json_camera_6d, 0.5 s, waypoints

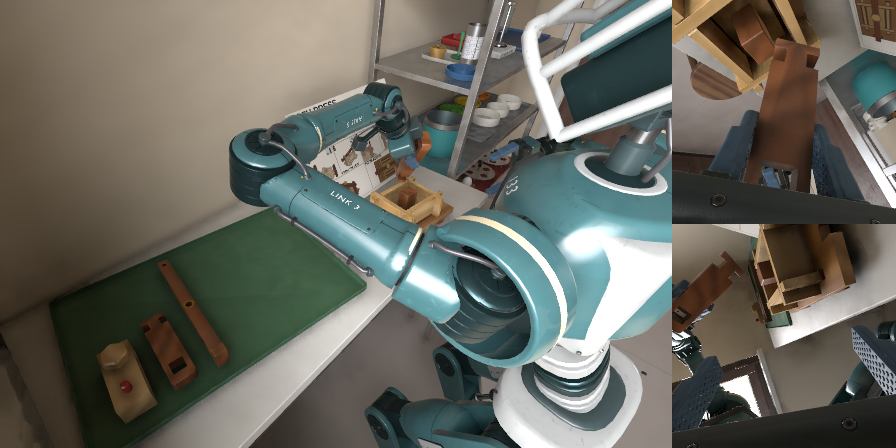R 416 -131 932, -90 43 -7, 25 64 72, 110. L 179 -165 831, 45 31 84, -6 -92 38, 44. Base. Camera 1448, 3 -76 -64
{"right": {"position": [0.416, -0.131, 0.932], "rotation": [-0.359, -0.631, 0.688, 0.254, 0.643, 0.722], "gripper": 0.110}, "left": {"position": [0.179, -0.165, 0.831], "rotation": [-0.889, 0.224, 0.399, -0.064, -0.924, 0.376], "gripper": 0.044}, "base": [0.000, 0.000, 0.000]}

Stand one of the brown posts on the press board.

{"right": {"position": [0.416, -0.131, 0.932], "rotation": [-0.359, -0.632, 0.687, 0.253, 0.643, 0.723], "gripper": 0.110}, "left": {"position": [0.252, -0.208, 0.889], "rotation": [-0.746, 0.657, 0.109, -0.511, -0.669, 0.541], "gripper": 0.034}, "base": [0.000, 0.000, 0.000]}
